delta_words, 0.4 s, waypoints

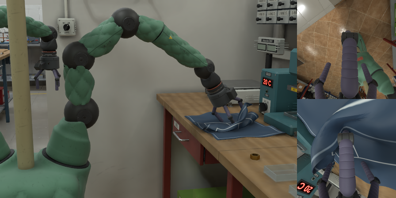R 336 370 1368, 52 84 12, -78 53 -34, 102. L -441 295 1622, 0 100 0, 98 0 18, 102. Camera 1269, 0 21 98, 100 -1 0

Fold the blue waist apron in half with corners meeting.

R right 8 down 3 near 5 tipaway 0 open 1 L right 0
